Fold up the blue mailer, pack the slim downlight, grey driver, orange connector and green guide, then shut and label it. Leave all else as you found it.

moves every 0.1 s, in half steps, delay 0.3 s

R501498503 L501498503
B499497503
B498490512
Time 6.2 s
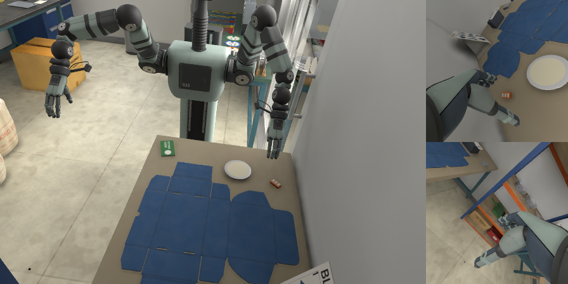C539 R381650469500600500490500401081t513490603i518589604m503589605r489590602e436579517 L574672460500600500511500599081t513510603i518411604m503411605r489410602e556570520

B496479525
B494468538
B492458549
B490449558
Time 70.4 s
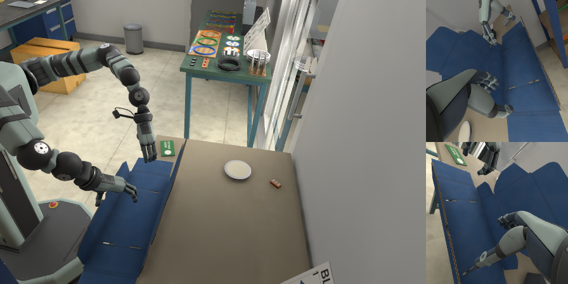C539 R447671386499600500591501542081t513489603i518589604m503590605r489590602e373587397 L459672438500600499459500591050t513492604i518429605m504430605r490429602e412617517

R501500503 L502500501
B498499501
R499498502 L499498502
hold
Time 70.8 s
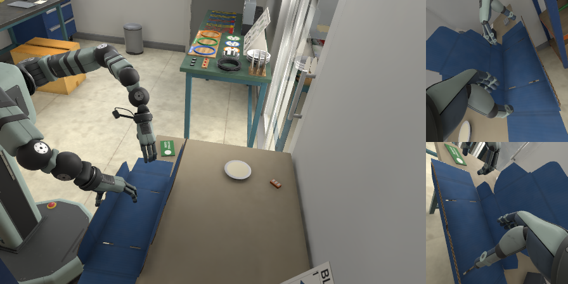C539 R447671386499600500591501541081t513489603i518589604m503590605r489590602e373588397 L459672438500600499458500591050t513492604i518429605m504430605r490429602e410617516

hold
hold
hold
hold
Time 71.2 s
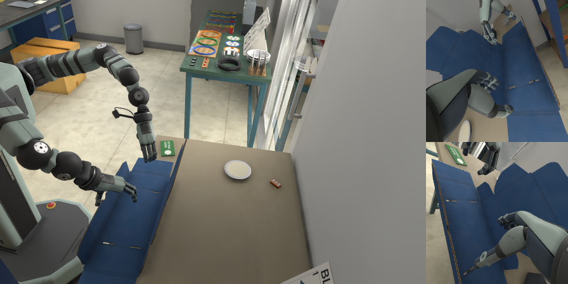C539 R447671386499600500591501541081t513489603i518589604m503590605r489590602e372588397 L459672439500600499458500591050t513492604i518429605m504430605r490429602e409617516

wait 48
R517534510t500508501i500494501m500496500r500496500 L469500506492490507500
R538570519t500509501i500490501m500493500r500493500 L441502510485480514500
R542590524501502498500t500508501i500492501m500490500r500491500 L431506516480476519500
R534588517t500506500i500494500m500490500r500490500 L434506515479476520500
R520588509t500505500i500495500m500495500r500496500 L434504515479476520500
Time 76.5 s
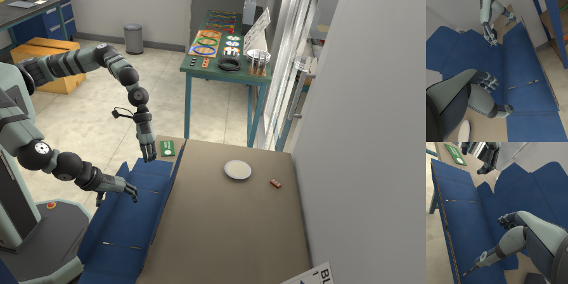C539 R448674387499600500591501541081t513491604i518588605m503589605r489589602e374590397 L457672439498600497456501590050t513492604i518429605m504430605r490429602e409617518

R508578502t500501500i500499500m500499500r500496500 L437504515480476519500
R500558500t500511500i500494500m500497500 L442504513480476519500e485534551
R498536499t500502500i500499500m500498500r500499500 L446508513480476519500e485536542
R498514499t500506500i500497500m500498500r500499500 L452508512480476519500
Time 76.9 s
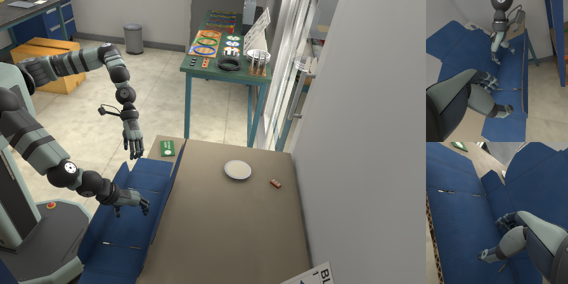C539 R456693390499600500591500541064t513501604i518577605m504578605r489578602e383603395 L443673442486597482440506580050t513492604i518429605m504430605r490429602e407622533

Rt500497500i500502500 L457510510479476520500
Rt500497500 L464514507481476521500
Rm500499501 L469514503482476520500
Rt500497500 L472514500480476519500
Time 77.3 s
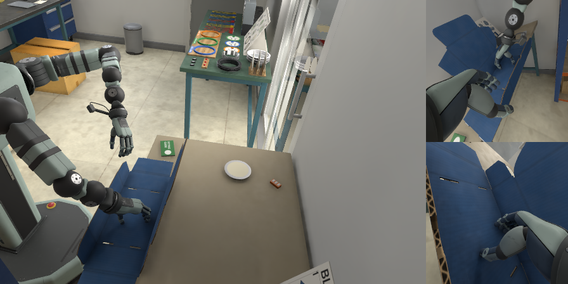C539 R457700391500600500591499540058t513505604i517574605m503576605r489577602e385609395 L431674444478591465426508567050t513492604i518429605m504430605r490429602e403629543

R494510499 L478514499480476519500
L482518495480474519500
Rt500497500 L486518492481476517500
L492512493489486512500
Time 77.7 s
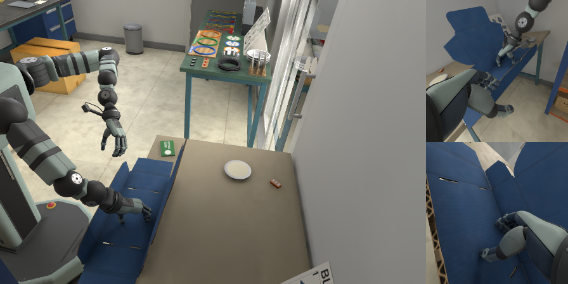C539 R457700391501600500591499541059t513504604i518576605m504575605r489576602e385609395 L424677445474581448415505552050t513492604i518429605m504430605r490429602e400634550

Rm500501501
Rm500502501
hold
hold
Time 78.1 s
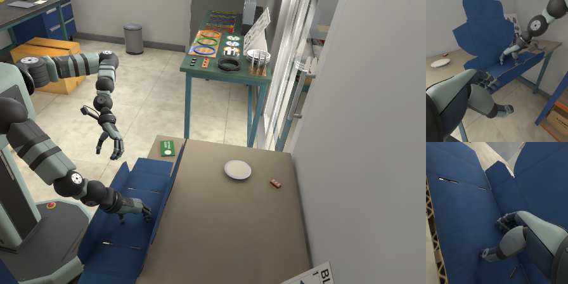C539 R457700391501600500591499540060t513503605i518576605m503575605r489576602e385609395 L422680443473571435407500537050t513492604i518429605m504430605r490429602e398639552

hold
Rm500503500 L498500496
Rt500497500 L497500494
hold
L499498497
hold
Rt500496500
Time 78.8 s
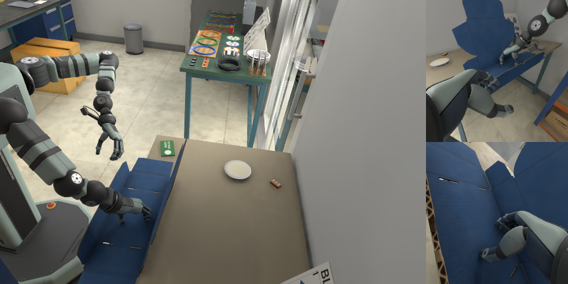C539 R457700391501600500591499540060t513504605i518576605m503575605r489576602e385609395 L422680443473571435407500538050t513492604i518429605m504430605r490429602e398639552

Rm500503501
R495512497
R495514497t500496499
Rt500496499
Rm499504501
hold
Rm499505501
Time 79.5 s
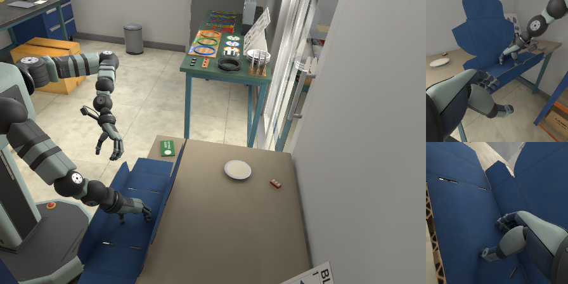C539 R457700391501600500591499540060t513503605i518576605m504575605r489576602e385609395 L422680443473571435407500538050t513492604i518429605m504430605r490429602e398639552

hold
L499500497
Rm499506501 L499520497
L498564499e496544502
L504588500
Rt500498500 L522576498
Rm500506501 L539546492
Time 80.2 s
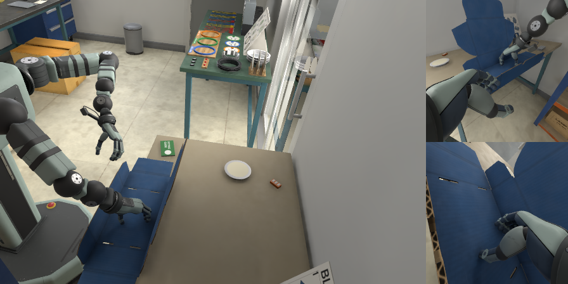C539 R457700391501600500591499541061t513502604i518576605m503575605r489576602e385609394 L422681443473571435407500538050t513492604i518429605m504430605r490429602e398640552

Rm500507501 L551520487
L555504485500498500500
L556498483
Rm499507501 L552498477m499499500
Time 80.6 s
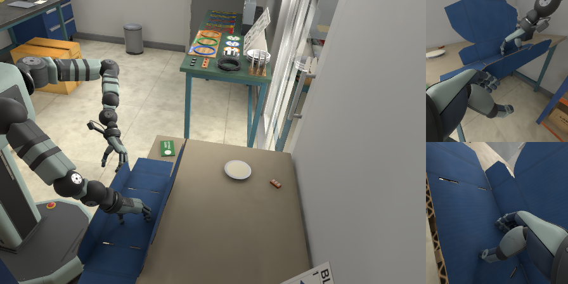C539 R457700391501600500591499541061t513502604i518576605m503575605r489576602e385609394 L426696442473571435407500538050t513492604i518429605m504430605r490429602e398648550

L548496465
L538494453e524508449
L526490446e523508447
Rt500499501 L515488442i500497501
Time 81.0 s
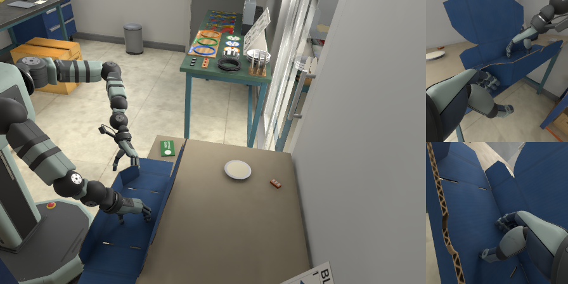C539 R457700391501600500591499540061t513502604i518576605m504575605r489576602e385609394 L438697438474571435407500537049t513492604i518430605m503430605r490429602e403648542

Rm499508501 L507484439
L495482440
Rt500498500i500499500m500504500 L483480444i501499500
Rt500508500i500495500m500498500 L479482456500498500500t500496500i501502500m501503500r500503500
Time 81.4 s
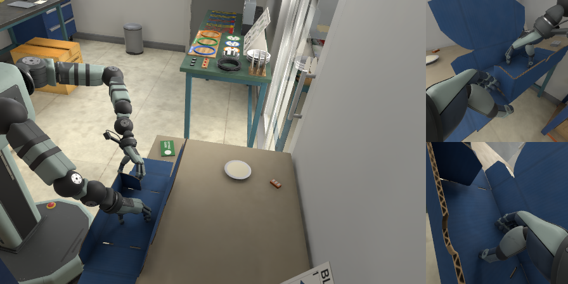C539 R457700391501600500591499541061t513502604i518576605m503575605r489576602e385609394 L443695429474571435407500537049t513492604i517430605m503429605r490429602e407649534

Rt500519499i500489500m500493500 L481486469500492500500t500498501i500506500m501507500r500507500
Rt501530496i500484499m500490499 L485492478500488500500i500499500m500510500r500510500
R494514499t501526497i500490499 L488494484500484500500m500511500r500511500
Rt501516498i500498500m500497500 L490496490500486500500t500501500m500511500r500511500
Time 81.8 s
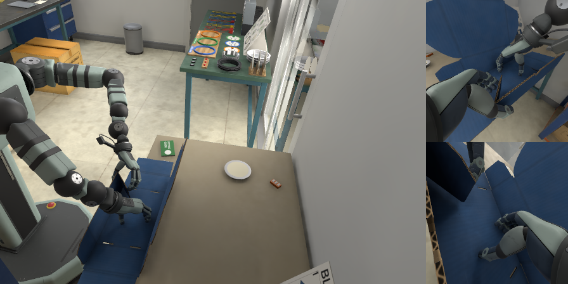C539 R457700391501600500591499540061t513503605i518574605m503577605r489576602e385609395 L441691418474571434407500537050t512492604i518429606m503430605r490429602e410647525

Rt500496500i500506501m500499501r500492500 Lt501494499i500504499m500500499r500501500
Rt499488500i500511501m500503501r500495500 Lt501493499i500506499m500498499r500497500
Rt499483500i500517500m500508501r500501500 Lt501492499i500507499m500499499r500497500
Rt499481499i500519499m500511500r500505500 Lt500494499i500506500m500505499r500502500
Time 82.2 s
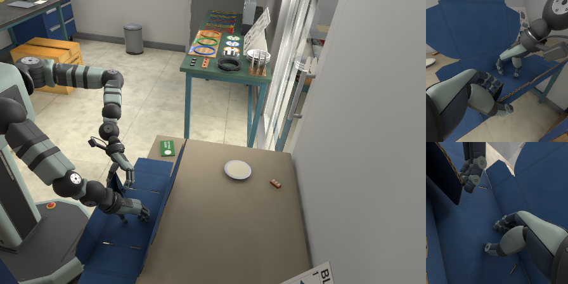C539 R456700390500600500592500540035t513518604i518561605m503568605r489576602e385609394 L438690414481571432404500527043t512491605i518428606m503443606r490443602e411646522

Rt500482499i500517499m500511500 L500500500t499494499i500506500m500507499
Rt500484499i500504500m500508500 Lt499494499i500506500m500507499r500504500
Rt500487499i500496501 Lt499492499i500505499m500506499r500503500
Rm500505501 Lt500491499i500505499m500505499r500503500
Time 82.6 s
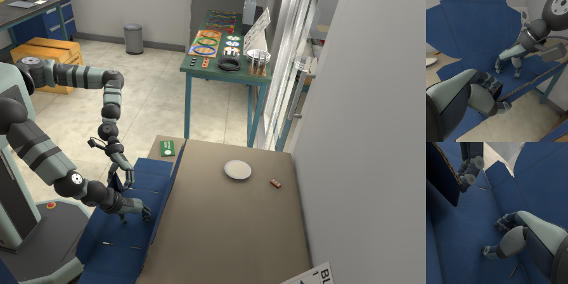C539 R457700391501600500591499541053t512509604i517575605m503572605r489574602e385609394 L439690414481571432404500526032t514483604i517436605m503441605r490441602e411646522

Rt500499500i500496500 Lt500491498i500505499m500505499r500503500
Rt500503500i500495500 Lt500497499i500502500m500502499r500501500
Rt500505501m500503502 L502498501t500503500i500498500m500498500r500499500
Rt500507501i500496501 L504498500t500505501i500496501r500497500
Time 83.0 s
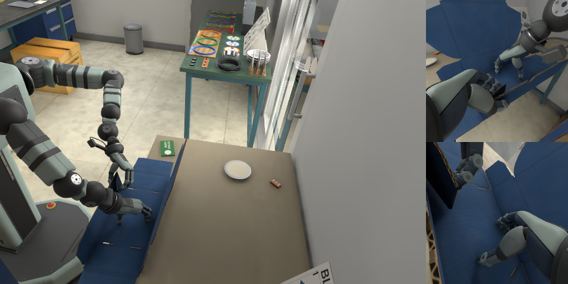C539 R457700390502600500591498540073t512493603i518579605m503577604r489576602e385609394 L438690414481571432404500527020t513478603i517442604m503448604r490445602e411646522

Rt500508501i500496501 L506496501t500505501i500496501m500497501r500497500
Rt500508501m500502502 L505496503i500497500m500498500r500497500
Rt500508501 L505498503t500502500i500497500m500498500
Rt500508500m500501501 L505498503t500502500m500498500r500498500
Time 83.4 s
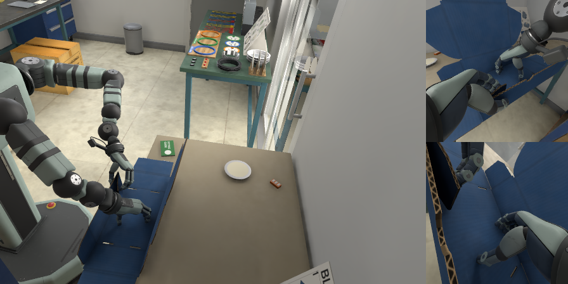C539 R457700390502600501591498540068t512496604i517576605m504578605r489576602e385609394 L439689414481571432404500526022t513479603i517442604m503447604r490444602e411646522

Rt501508500 L505496503t500502500
Ri500500499 L505486503
Rt501507500m499500501 L504466505e501486503
Ri500501499 L501450507t500500499i500499500m500498500r500498500e501480507
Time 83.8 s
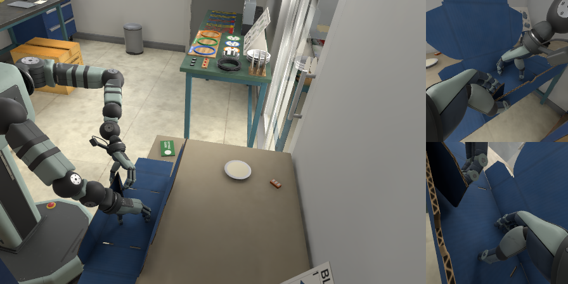C539 R457700390502600500591498540063t512500604i517574606m504577605r489576602e385609394 L440689415481571432404500527029t513483604i517439604m503444604r490442602e411646522

Ri500502500 L495442513t500504499i500494500m500492500r500492500
Rm499499501 L496450528500498500500t500510500i500490500m500484500r500487500
Rt500504501 L509464553500494500500t500510501i500490501m500486501r500488500
L528484576500490500500t500506501i500495501
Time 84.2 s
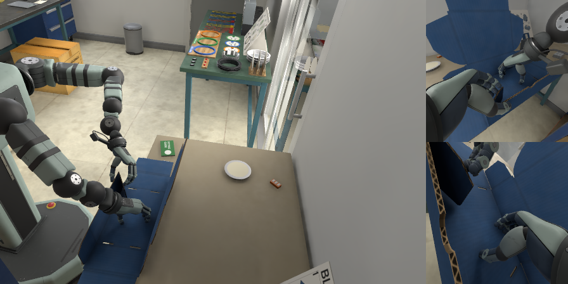C539 R457700390501600500591498541060t513503604i518574605m503577605r489576602e385609394 L441683416481571432404500526032t513485604i517438605m503443604r490441602e411643524

Rm500499501 L546502588500486500500i500498500
L556514592500484500500e474514559
Rm500499501 L561516592500482500500
L551512577500486500500
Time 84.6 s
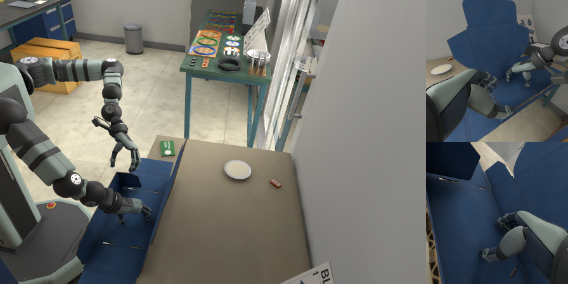C539 R457700391501600500591499541060t513504604i518575605m503577605r489576602e385609394 L443675426484571431403500522055t513495604i517427605m503428605r489428602e408638532

Rt500503501m500499501 L526506540
L506502510502498501500
L499502497
Rm500499500
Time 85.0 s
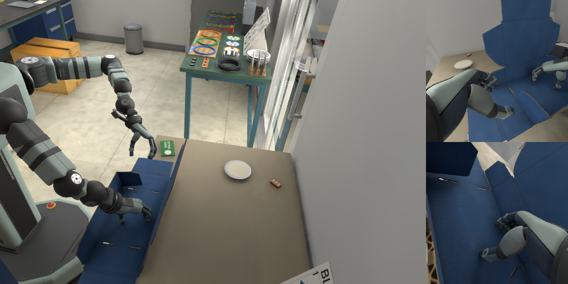C539 R457700391501600500591499541060t513504605i518575605m503576605r489576602e385609394 L455677445492570429401500511055t513495604i517427605m503427605r489427602e403640544

L512510500497494498500
L536528509488482498500
Rt501502499m500498500 L556546518482472499500
L564550520478468499500
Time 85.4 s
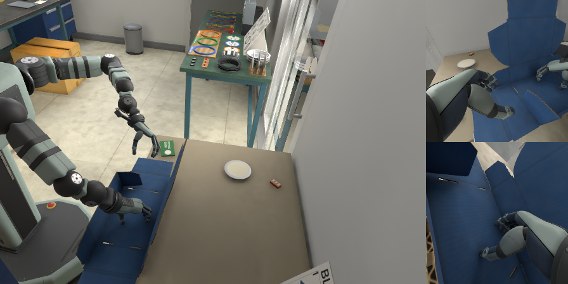C539 R457700391501600500591499540060t513504605i518575605m503576606r489576602e385609395 L456678446493571430401500510055t513495604i517427605m503427605r489427602e403640544

L566550517478466499500
L568546513480468498500e502554476
L578538505485474498500e511544460
L592528497492486498500
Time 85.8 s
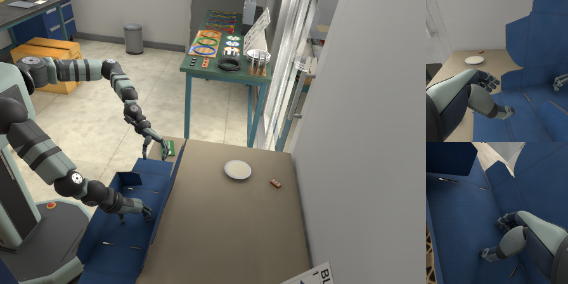C539 R457700391501600500591499541060t513503604i518575605m503576605r489576602e385609395 L467685449506562422400501493055t513495604i517427605m503427605r489427602e402647544

L604518488
L605512481
Rt501502501 L583508467
Rm500498501 L536504440
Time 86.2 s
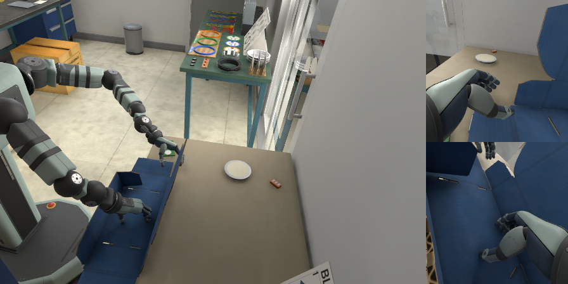C539 R457700391501600500591499541060t513503604i518575605m503576605r489576602e385609395 L487694451520553418403500476055t513495604i517427605m503427605r489427602e406655532

L489498430
L457496455
Rm500498501 L443498484e492512535
Rt500502500 L440500500
